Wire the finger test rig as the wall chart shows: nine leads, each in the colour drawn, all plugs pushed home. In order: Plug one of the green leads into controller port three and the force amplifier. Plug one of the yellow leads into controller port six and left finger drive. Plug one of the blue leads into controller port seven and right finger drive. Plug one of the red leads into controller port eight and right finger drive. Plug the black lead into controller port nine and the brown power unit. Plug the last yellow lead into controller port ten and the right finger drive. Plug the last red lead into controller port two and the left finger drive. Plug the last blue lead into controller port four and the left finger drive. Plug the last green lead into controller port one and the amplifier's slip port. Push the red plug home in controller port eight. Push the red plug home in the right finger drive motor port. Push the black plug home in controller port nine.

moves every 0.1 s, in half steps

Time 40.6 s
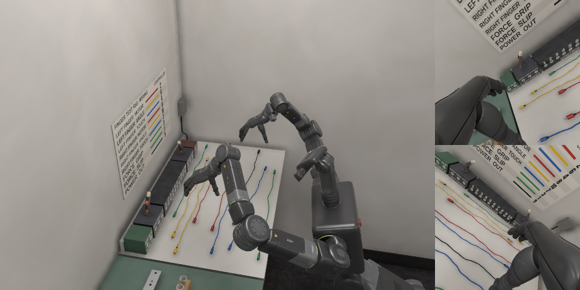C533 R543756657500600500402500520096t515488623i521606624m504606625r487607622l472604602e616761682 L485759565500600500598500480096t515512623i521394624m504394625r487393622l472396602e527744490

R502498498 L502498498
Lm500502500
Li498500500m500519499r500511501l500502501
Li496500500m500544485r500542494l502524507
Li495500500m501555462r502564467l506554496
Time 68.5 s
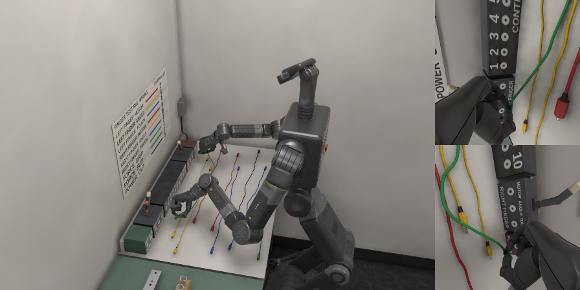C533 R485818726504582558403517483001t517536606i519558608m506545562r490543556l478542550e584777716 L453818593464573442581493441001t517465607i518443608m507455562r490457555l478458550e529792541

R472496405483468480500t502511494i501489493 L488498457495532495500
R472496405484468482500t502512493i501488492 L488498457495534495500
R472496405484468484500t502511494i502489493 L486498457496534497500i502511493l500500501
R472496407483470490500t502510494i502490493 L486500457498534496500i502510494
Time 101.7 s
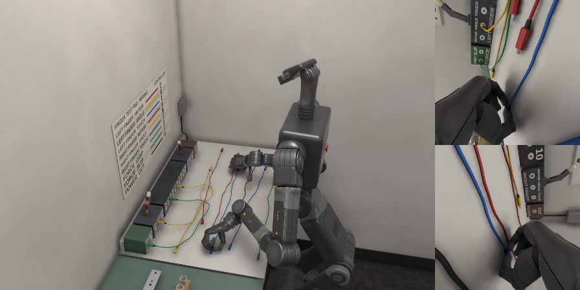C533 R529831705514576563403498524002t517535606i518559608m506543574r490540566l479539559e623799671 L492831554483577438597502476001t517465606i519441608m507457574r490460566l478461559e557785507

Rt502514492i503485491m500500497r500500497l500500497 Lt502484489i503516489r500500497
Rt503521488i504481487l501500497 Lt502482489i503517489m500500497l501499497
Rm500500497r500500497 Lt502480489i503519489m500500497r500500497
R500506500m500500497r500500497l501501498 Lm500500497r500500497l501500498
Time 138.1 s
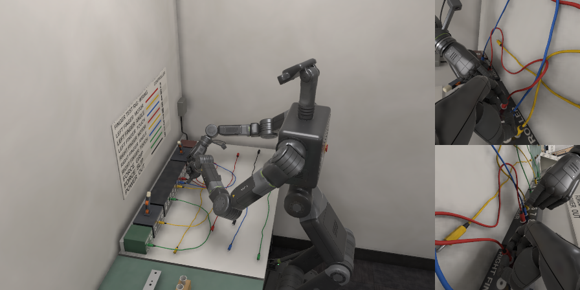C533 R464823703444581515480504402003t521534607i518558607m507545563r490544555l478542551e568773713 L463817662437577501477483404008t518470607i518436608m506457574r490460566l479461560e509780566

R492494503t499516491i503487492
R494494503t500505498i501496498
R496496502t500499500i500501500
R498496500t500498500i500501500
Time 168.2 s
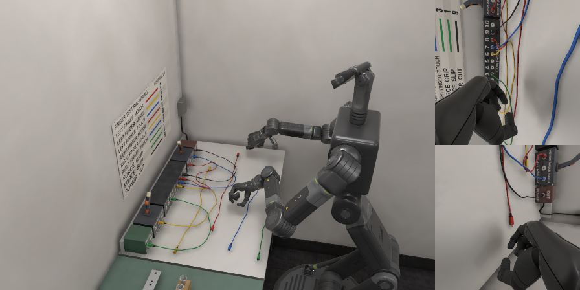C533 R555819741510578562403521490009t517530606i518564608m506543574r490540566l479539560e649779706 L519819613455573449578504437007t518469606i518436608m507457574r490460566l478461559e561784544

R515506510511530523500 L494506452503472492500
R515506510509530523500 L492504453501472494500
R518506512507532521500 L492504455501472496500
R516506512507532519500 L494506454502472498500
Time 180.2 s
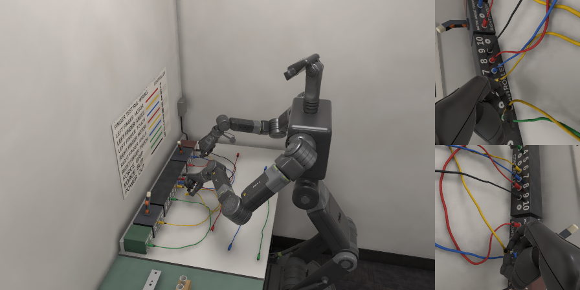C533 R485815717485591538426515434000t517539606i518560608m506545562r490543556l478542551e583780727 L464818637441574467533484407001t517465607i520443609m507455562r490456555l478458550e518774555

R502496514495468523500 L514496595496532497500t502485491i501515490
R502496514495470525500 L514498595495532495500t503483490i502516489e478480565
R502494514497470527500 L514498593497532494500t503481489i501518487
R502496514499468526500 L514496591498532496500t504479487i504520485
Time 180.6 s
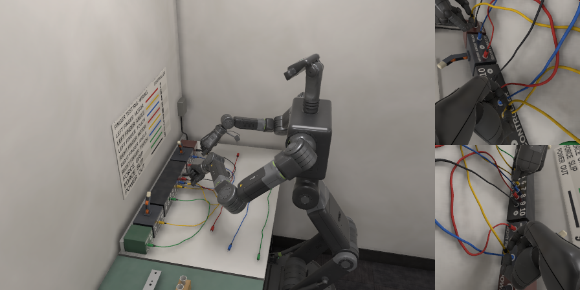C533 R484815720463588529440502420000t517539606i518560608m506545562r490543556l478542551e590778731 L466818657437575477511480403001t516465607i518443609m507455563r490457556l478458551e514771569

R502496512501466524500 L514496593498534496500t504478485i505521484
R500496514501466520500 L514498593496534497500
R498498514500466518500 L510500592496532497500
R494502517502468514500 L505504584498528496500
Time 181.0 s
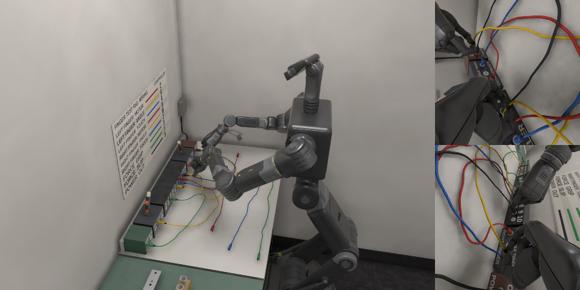C533 R483814723445581518461494408000t517539606i518560608m506545562r490543556l478542551e593777734 L468818677436576489488477403001t516465607i518443609m507455563r490457556l478458551e513766584

R490506513501472510500 L499510569499522496500e501466570
R483510510501478504500 L493514543500514498500e501470552
R483514506500486502500 L489512522500508500500e500478534
R488512502 L491510507
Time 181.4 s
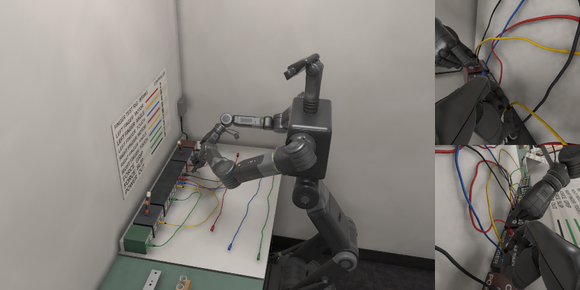C533 R480817725439578510476493403000t517539606i518560608m506545562r490543556l478542551e588776732 L467821687436577496477476406001t516465607i518443609m507455563r490457556l478458551e513761595

R496506499 Lt503481488i504518487m500500499
R498498498 Lt502485491i503515490r500499499l500500499
L504498498t501489494i502511493
Lt502489494
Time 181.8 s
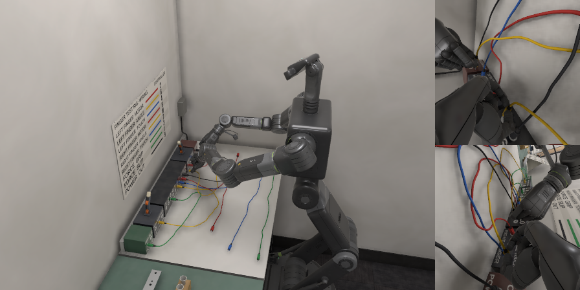C533 R479818726439578509476493403000t517539606i518560608m506545562r490543556l478542551e587777732 L466822688436577496477476406001t516465607i519443609m507455562r490456555l478458550e513760596

hold
hold
hold
hold
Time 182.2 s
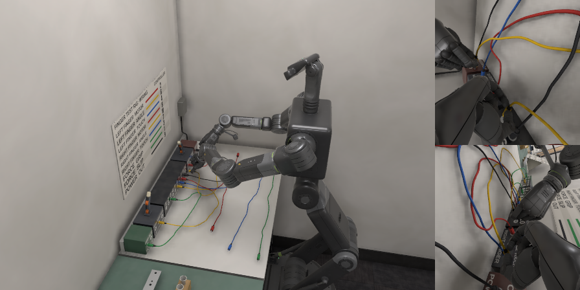C533 R479818726439578509476493403000t517539606i518560608m506545562r490543556l478542551e587777732 L466822688436577496477476406001t516465607i518443609m507455562r490456555l478458550e513761596

R501496494 L501496494
hold
hold
hold
L500502500500496500500
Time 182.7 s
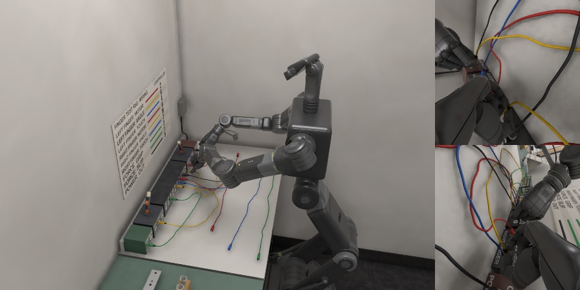C533 R479818725439579509476493403000t517539606i518560608m506545562r490543556l478542551e587777732 L466822687436577496477476406001t517465607i518443609m507455562r490456555l478458550e513761595

L498504500500494500500e500492514
L496504502500494498500e498486516
L494498501e496484513
R502496498 L494496501
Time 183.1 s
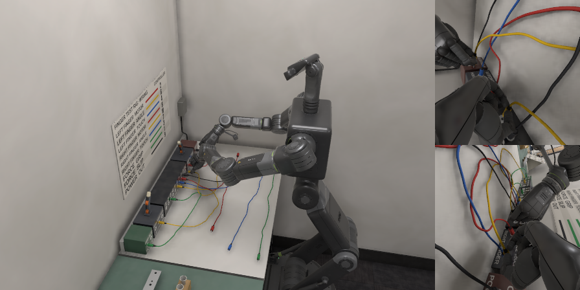C533 R479818725439579509476493403000t517539606i518560608m506545562r490543556l478542551e587777732 L465823688437577494480476405001t517465607i518443609m507455562r490456555l478458550e513759597

L494496499t501489494m500500501l500500501
L492498499
L492498499
L490498499
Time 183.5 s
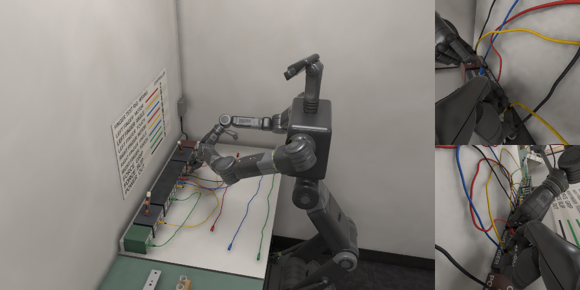C533 R479818725439578509476493403000t517539606i518560608m506545562r490543556l478542551e587777732 L464823688437577494480476405001t516465607i518443609m507455563r490456555l478458551e513758598

L488496500t501488493i503512492
L488496500500500502500t501486491i503514491
Lt501483490i503515490
Lt502481488i504517488
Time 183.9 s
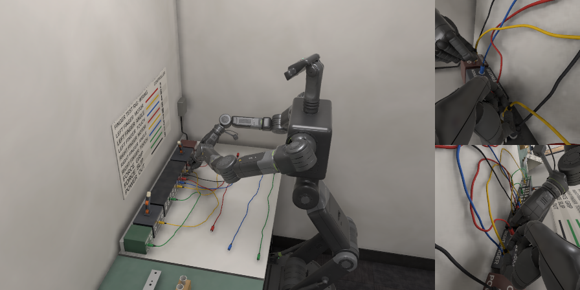C533 R479818725439578509476493403000t517539606i518560608m506545562r490543556l478542551e587777732 L462823689437577494480476405001t517465607i519443609m507455563r490456555l477458551e513758600

Lt502479487i504519487
Lt502478485i504520485
hold
hold
Lt501488494i502511494
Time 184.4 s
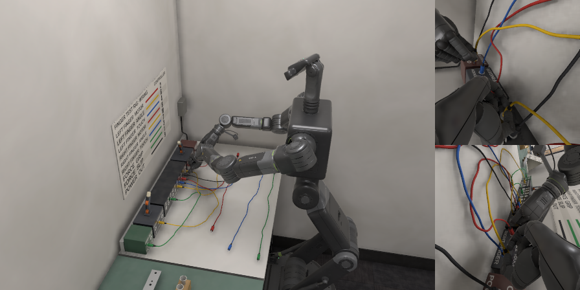C533 R479818725439578509476493403000t517539606i518560608m506545562r490543556l478542551e587777732 L462823688436577494480476405001t517465607i519443609m507455563r490456555l477458551e513758600

L498498496t500501500i500501500
Li500499500
L501498496t499502500i499498500
L505500495500502500500t500503501i500497500
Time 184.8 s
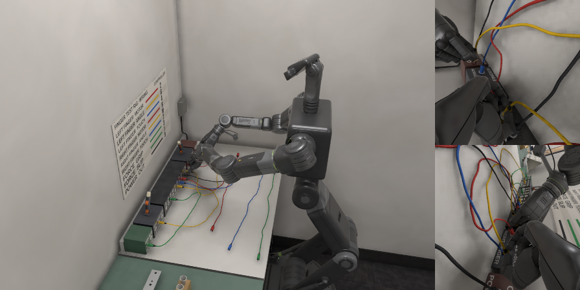C533 R479818725439579509476493403000t517539606i518560608m506545562r490543556l478542551e587777732 L462823688436577494480476405003t516467607i519442609m507455563r490456555l477458551e513758599

L511502495500504500500t500504501i500497500
L513502494t500503500i500497500
L513502494500504502500t500501499i499497499m500501503r500502502l501501502
Lt501498499m500501506r500501504l500501502
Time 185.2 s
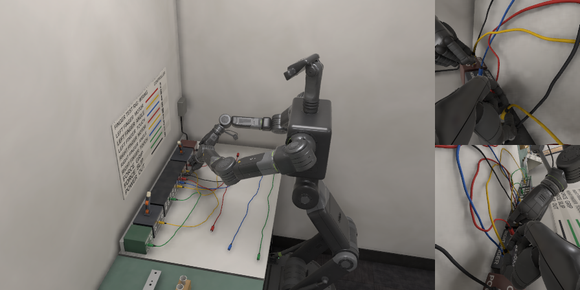C533 R479818725439578509476493403000t517539606i518560608m506545562r490543556l478542551e587777732 L464824688436576496477476406008t516470607i518438608m507456564r490457557l478458552e513759598

Lr500503507l501502505
L502498498m500500506r500501504l501503504
Lm500500506r500503504l501501505
Lr500501503l501501504
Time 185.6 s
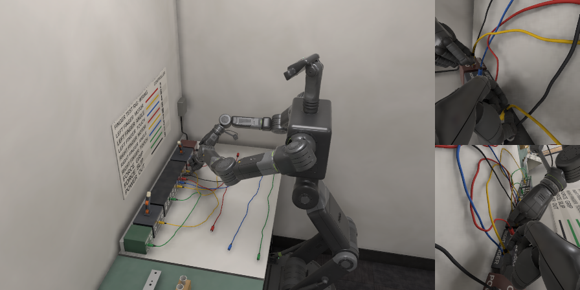C533 R479818725439579509476493403000t517539606i518560608m506545562r490543556l478542551e587777732 L464824688436576496477476406006t517468606i518437608m507456572r490460563l478461557e513759597

Lr500501503l500500503
Lt500496500i500504500r500499503
L503496496i500505500
Lt500496500
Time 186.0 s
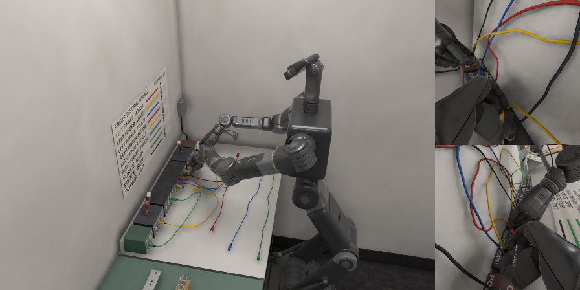C533 R479818725439578509476493403000t517539606i518560608m506545562r490543556l478542551e587777732 L464824688436576496477476406001t517465606i518441608m507456574r490460566l478461559e513759597

L503496496t500502500i500505500
Lt500503500i500505500
Li500505500
L500496498t500501500i500501500
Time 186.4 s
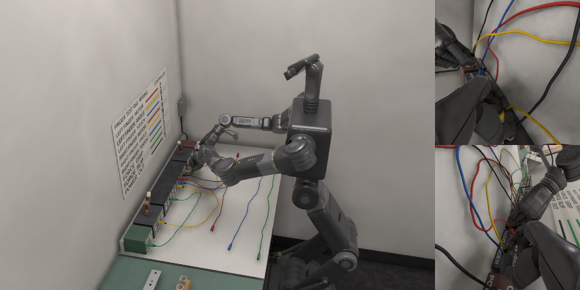C533 R479818725439578509476493403000t517539606i518560608m506545562r490543556l478542551e587777732 L464824687436576496477476406001t517467607i519446608m507456574r490460566l478461560e512759597

L498496498t501496498i501502498r500500499l501500499
L496496499t501493497i501505497m500500497r500500497l501499497
L492496499t501492496i501507496
L488496500t501493497m500500497r500500497l501500497
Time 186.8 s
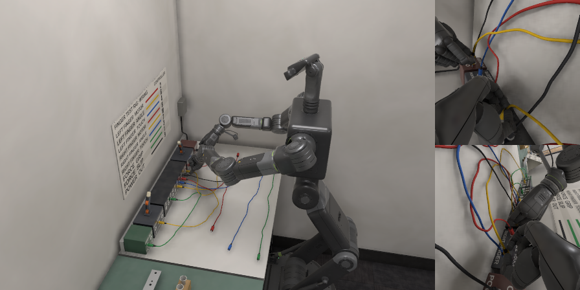C533 R479818725439578509476493403000t517539606i518560608m506545562r490543556l478542551e587777732 L464824688436577496477476406000t518464605i519447607m507456571r490460563l479460557e513759597

L484496498m500500497r500500497l500500498
L479496495m500500497l500500498
L475494495i501506497m500500497r500500497l500500498
L473494495m500500497l500499498
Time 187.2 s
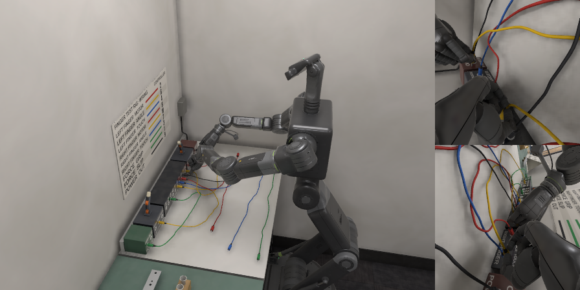C533 R479817725439578509476493403000t517539606i518560608m506545562r490543556l478542551e587777732 L463824688436577496477476406000t518464604i519447606m507456568r490460560l479460554e513758598

L473494495m500500497r500499497l500499498
L477494495
Lm500500497r500499498l500499498
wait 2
L481494494m500499499r499499499
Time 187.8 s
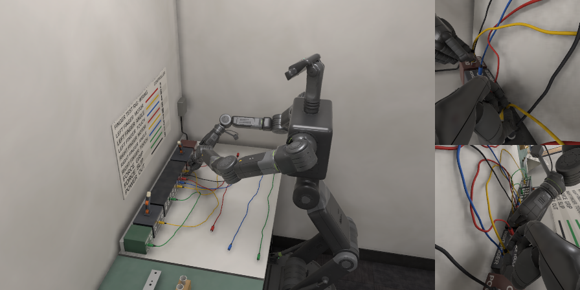C533 R479817725439578509476493403000t517539606i518560608m506545562r490543556l478542551e587777732 L462824688436577496477476406000t518463604i519447606m507456563r490459557l478459551e513758599

L485494494t500498501i500501500m500500502r500500502l500500501
L493494495t499503502i499494501m499501508r500501504l500501503
L501496494t499505503i498491501m499501510r500502508l500502505
L508498497t499506503i498490502r500501507
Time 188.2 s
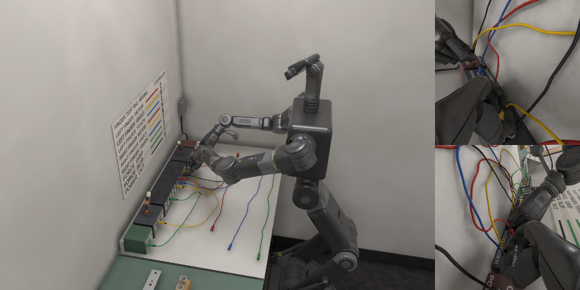C533 R479818725439578509476493403000t517539606i518560608m506545562r490543556l478542551e586777732 L462824688435576496477475406001t518466606i519443606m506457570r490460561l478460554e513758598

L512496496t500503501i499491502m500500504
R501498494 L517486488i500497501m500500502l501500502
R498498484 L517474474i500501500
R490502467 L513468444
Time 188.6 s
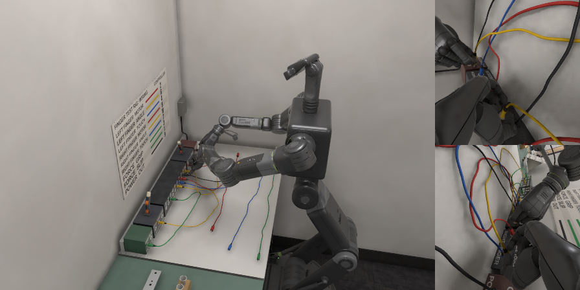C533 R478818724439579509476493403000t517539606i518560608m506545562r490543556l478542551e586777731 L464822686435576496477476406007t518469607i518436608m506457574r490460566l479461558e511759594

R481504450 L510470420l500500502e468494409
R475510443 L506478425
R473514445 L504488449
R479516462 L503494477
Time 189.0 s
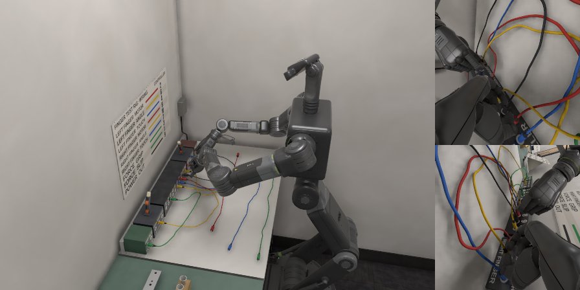C533 R474820714439579509476493403000t517539606i518560608m506545562r490543556l478542551e583779727 L466818673435576496477476406007t518469607i518437608m506457574r490460566l478461559e506758579

R485512480
R493506491
L500498498
hold
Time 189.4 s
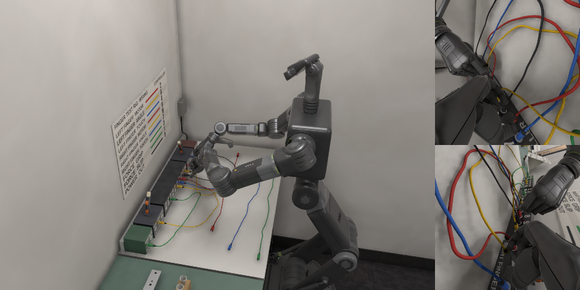C533 R472822712439578509476493403000t517539606i518560608m506545562r490543556l478542551e580780725 L466818672436576496477476406007t518469607i518437608m506457574r490460566l478461559e506758578

hold
hold
R501498504500494498500
R499500508500488498500
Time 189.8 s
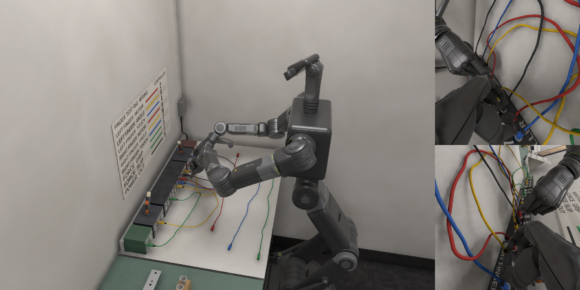C533 R472822711439579509476493403000t517539606i518560608m506545562r490543556l478542551e580780725 L466818672436576496477476406007t518469607i518437608m506457574r490460566l478461559e506758578

R497498506
R496496501500496500500
R496496499
R494496499
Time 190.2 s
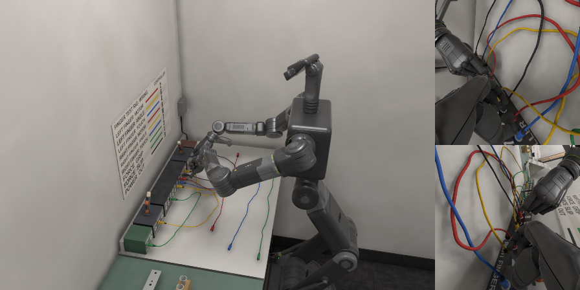C533 R471823713439579506482493402000t517539606i518560608m506545562r490543556l478542551e578779725 L466818672436576496477476406007t518469607i518437608m506457574r490460566l478461559e506758578

R492496499
R492496499
R492496501
R490496499
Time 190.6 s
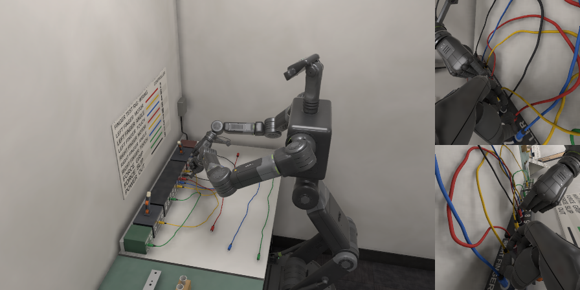C533 R469822713439579506482493402000t517539606i518560608m506545562r490543556l478542551e576779725 L466818672436576496477476406007t518469607i518437608m506457574r490460566l478461559e506758578

R490496499
R492496501
R494496501
hold
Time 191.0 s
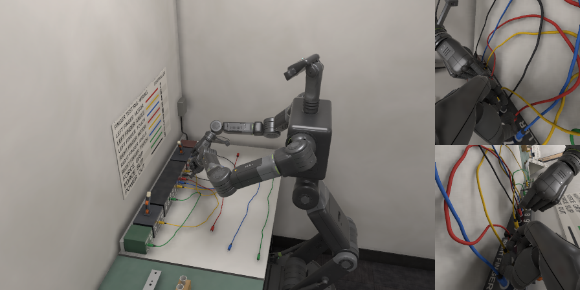C533 R468822713439579506482493402000t517539606i518560608m506545562r490543556l478542551e574778724 L466818672436576496477476406007t518469607i518437608m506457574r490460566l478461559e506758578

hold
hold
R502498498500500500500
hold
hold
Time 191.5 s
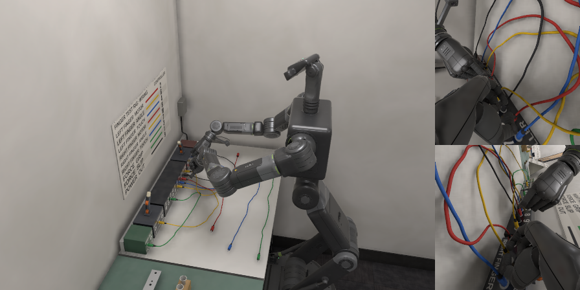C533 R468823713439579506482493402000t517539606i518560608m506545562r490543556l478542551e575778724 L466818672436576496477476406007t518469607i518437608m506457574r490460566l478461559e506758578

hold
R500496498
Rt502515490i503485491
Rt501505498i501495498
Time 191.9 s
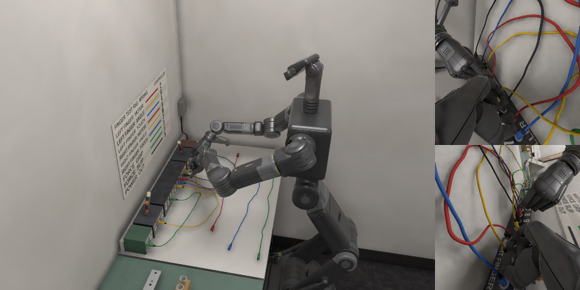C533 R468822713439579506482493402000t518539606i519560608m506545562r490543556l478542551e574778725 L466818672436576496477476406007t518469607i518437608m506457574r490460566l478461559e506758578

R498496498t500499500i499500500
Rt500498500i499502500
Rt499497500i499503500
Rt500495500m500499502r500499501l500499501
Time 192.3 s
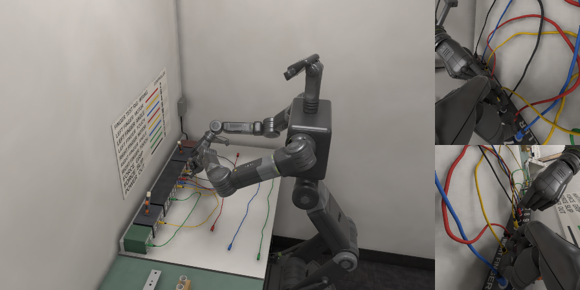C533 R468822713439579506482493402001t518537606i518562608m506545562r490543556l478542551e574778724 L466818672436576496477476406007t518469607i518437608m506457574r490460566l478461559e506758578

Rt500495500m500499504r500499502l500498502
hold
Rt500496501r500499502l501500502
Rm500500501
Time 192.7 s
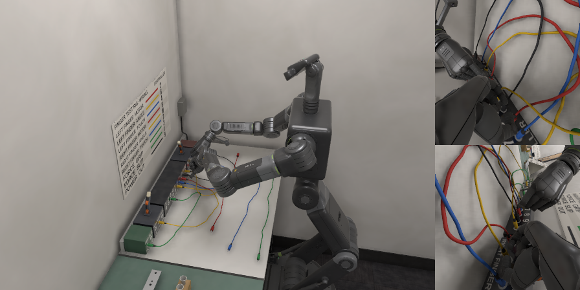C533 R468822713439579506482493402005t517534605i518563608m506544566r490542558l478540553e574778724 L466818672436576496477476406007t518469607i518437608m506457574r490460566l478461559e506758578

R504500499r500500501
R508504497500504502500t500497501
R511506493500506502500
R513508490500508502500
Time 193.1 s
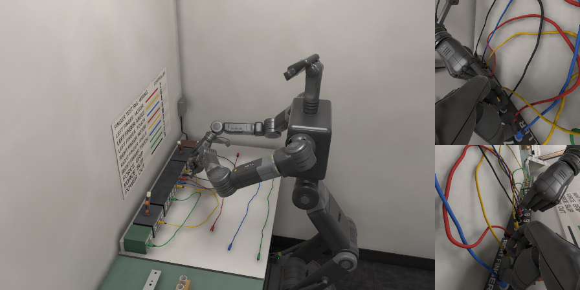C533 R469823713439579507480493402007t517532606i518563608m506544567r490542559l479540554e576779725 L466818672436576496477476406007t518469607i518437608m506457574r490460566l478461559e506758578

R511508491t501498501
R507506493498504500500t501499501
Rt502499501
Rt502500501
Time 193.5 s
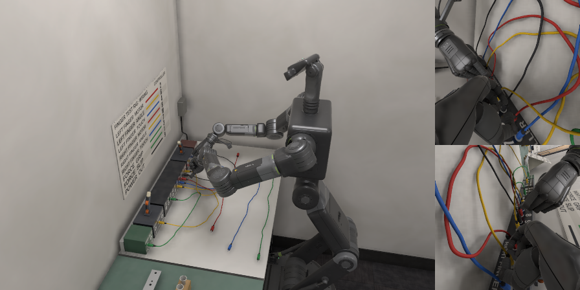C533 R470824712439579509477493403007t517531607i518563608m506544567r490542559l479540554e578780724 L466818672436576496477476406007t518469607i518437608m506457574r490460566l478461559e506758578

hold
Rt501499500i500499499m500500503r500499503l500499502
Rt500504500i501494500m500500508r500499507l500499506
R502500500i501494500
Rt500504500i501495500
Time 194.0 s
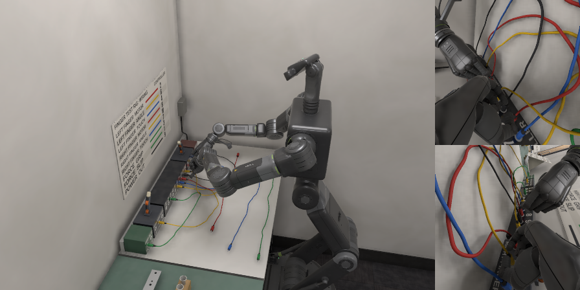C533 R470824712439579509476493403001t518535607i518559609m506544573r490541565l479539559e578780724 L466818672436576496477476406007t518469607i518437608m506457574r490460566l478461559e506758578

Ri501494499m500500501r500500501
R502496498i501494499
Rt500501500i500497500
Rt500501498i500497498
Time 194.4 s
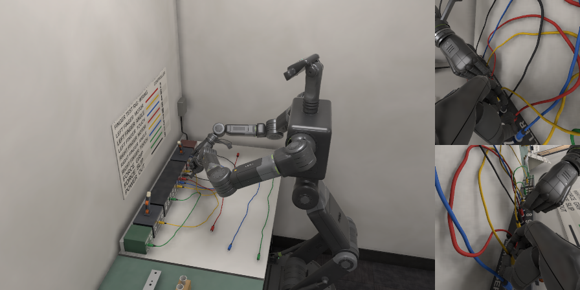C533 R470824712439579508477492403000t518536607i519554609m506544574r490541566l479539560e578781724 L466818672436576496477476406007t518469607i518437608m506457574r490460566l478461559e506758578

R498496498t501505496i501494496m500500497r500500498l500500498
R494494501t501508495i502491495r500500497l501500497
R488492500m500500497
R484492502m500500497r500500497l501501497
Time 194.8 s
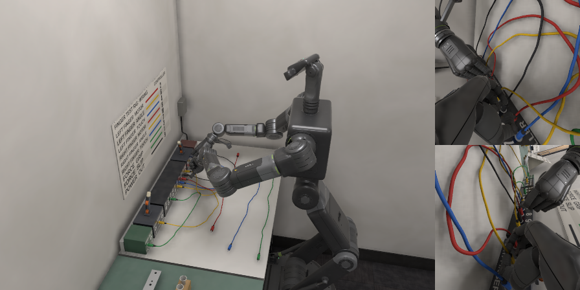C533 R469824712439579508477492403000t519537605i521552607m506544571r490541563l479539557e577780724 L466818672436576496477476406007t518469607i518437608m506457574r490460566l478461559e506758578

R480490501502500502500m500500497r500500497
R480490503m500500497l500500498
R480490503m500500497r500500497l500500498
hold
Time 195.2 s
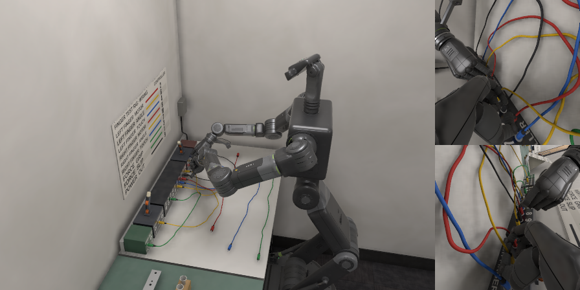C533 R469824712439579509477493403000t520537605i522552607m506544567r490540560l479540554e576780724 L466818672436576496477476406007t518469607i518437608m506457574r490460566l478461559e506758578

R482490502m500500497r500501497l500501498
hold
hold
Rm500501498r500501499l500500499 L502498498t500501500i500499500
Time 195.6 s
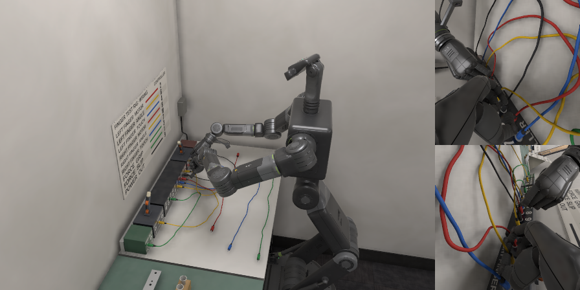C533 R468824712439579509477493403000t520537605i522552607m506544565r490541558l479541552e575780723 L466818672436576496477476406007t518469607i518437608m506457574r490460566l478461559e506758578

R492492501t498505498i498495497m500501500 L507494495
R498492498t498500500i498501499m500500504r500500503l500500502 L515490494
R503494496t498495501i497509500m500498508r500499504l500499503 L533482490
R507492495t499493502i499511501m500499508r500498508l501498507 L547476486
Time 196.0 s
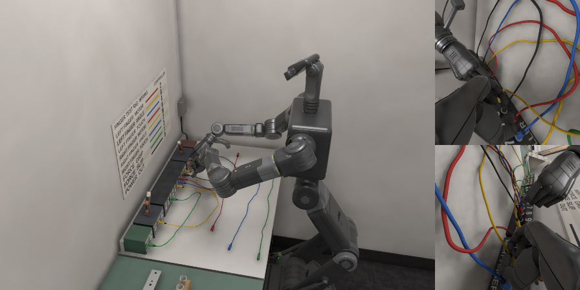C533 R468824712439579509477493403000t519536605i520555607m506543568r490541560l478541554e576780724 L469816671436576496477476406008t518470607i518436608m506457574r490460566l478461559e506758576

R515486494t498493502i498511501m500500506 L545476486
R525478493i499505501 L531482490
R535468491t499497500i499501500 L516490496
R543458488t500500499m500500501
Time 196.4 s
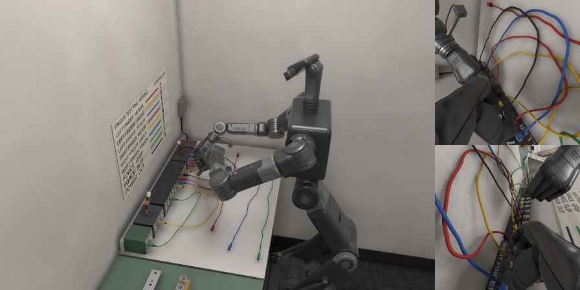C533 R472820711439578509477493403010t517529607i518565608m506543574r490540565l479539559e581780726 L476813670436576496477476406008t518470607i518436608m506457574r490460566l478461559e506759573

R545452486
R543454486t501501500
R531466490
R519480493
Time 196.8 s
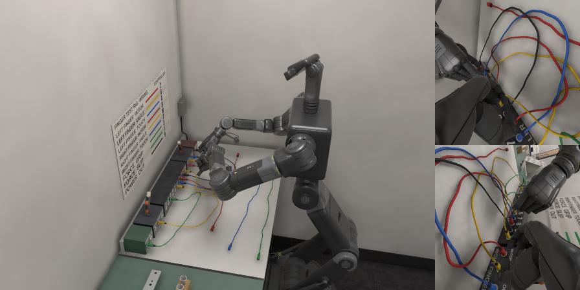C533 R480813709439578509477493403009t517530606i518564608m506543574r490540566l479539559e589779731 L476813670436576496477476406008t518470607i518436608m506457574r490460566l478461559e506759573

Rt500501500
hold
hold
B498504500
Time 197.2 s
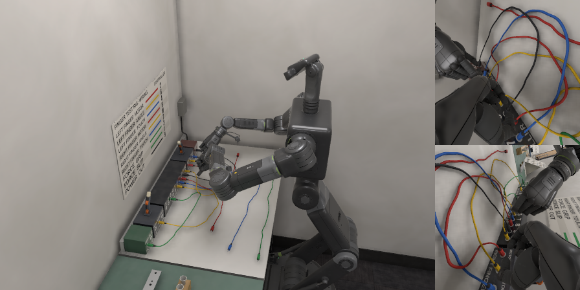C533 R481812709439579509477493403009t518530606i518564608m506543574r490540566l479539559e590778731 L475813670436576496477476406008t518470607i518436608m506457574r490460566l478461559e506759573

B493514500
B485527500
B479539501
B475547501
